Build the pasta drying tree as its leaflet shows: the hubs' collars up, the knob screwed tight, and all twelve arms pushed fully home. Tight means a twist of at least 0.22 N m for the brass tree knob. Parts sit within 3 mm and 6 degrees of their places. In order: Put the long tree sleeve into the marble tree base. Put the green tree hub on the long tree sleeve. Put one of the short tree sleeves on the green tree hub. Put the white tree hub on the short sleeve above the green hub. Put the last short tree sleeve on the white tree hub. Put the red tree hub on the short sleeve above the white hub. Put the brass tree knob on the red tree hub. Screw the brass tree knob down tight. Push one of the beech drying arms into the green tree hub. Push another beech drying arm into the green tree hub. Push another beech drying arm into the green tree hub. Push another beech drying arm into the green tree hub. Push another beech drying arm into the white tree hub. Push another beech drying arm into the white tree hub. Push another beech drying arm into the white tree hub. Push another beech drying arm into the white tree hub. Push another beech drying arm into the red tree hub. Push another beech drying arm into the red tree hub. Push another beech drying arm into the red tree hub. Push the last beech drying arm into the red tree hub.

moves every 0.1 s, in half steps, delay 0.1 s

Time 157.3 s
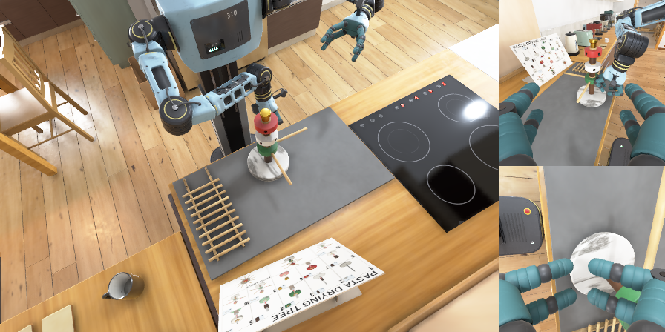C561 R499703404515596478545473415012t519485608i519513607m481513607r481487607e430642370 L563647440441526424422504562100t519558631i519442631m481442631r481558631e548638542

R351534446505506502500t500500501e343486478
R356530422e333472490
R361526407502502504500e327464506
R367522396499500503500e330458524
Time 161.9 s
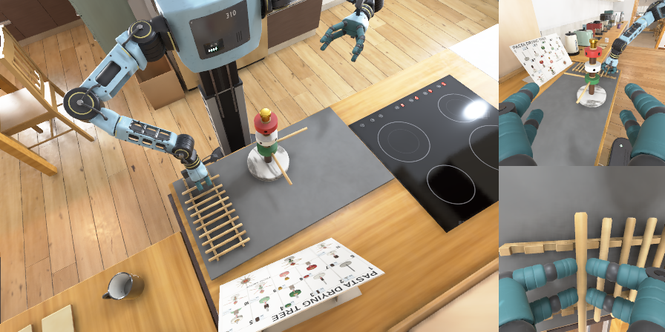C561 R436725353512597479548476416005t519489608i519510608m481511608r481489608e365631378 L562647440441527424422504562100t519558631i519442631m481442631r481558631e548638542

R578460591509440516500
R589466603508428518500e587500448
R597466607506418519500
R599462606503412516500i500494497m500494496r500506496
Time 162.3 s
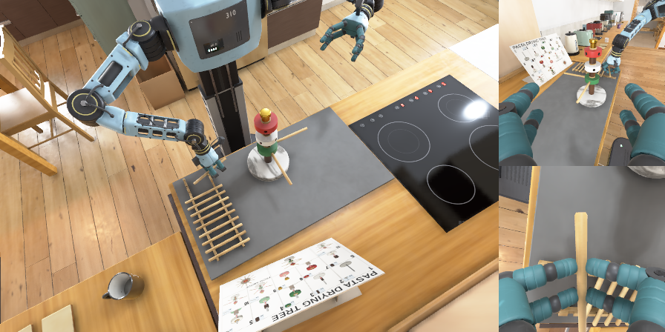C561 R447718367510599486573484433005t519489608i519510608m481511608r481489608e373631373 L562647440441527424422504562100t519558631i519442631m481442631r481558631e548638542

R597458607501408513500
R592456611502408510500
R585456614504410509500i500494496e623484472
R577458615508416508500
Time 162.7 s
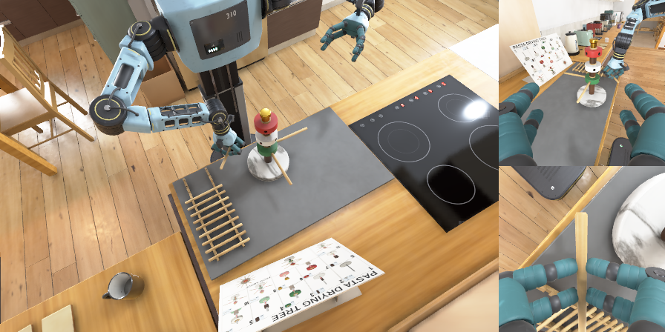C561 R465710386506599492598492483005t519489608i519511608m481511608r481489608e397630365 L562647440441527424422504562100t519558631i519442631m481442631r481558631e548638542

R567462606509426505500
R554470592509438505500
R543476571508450503500
R536482554506458504500
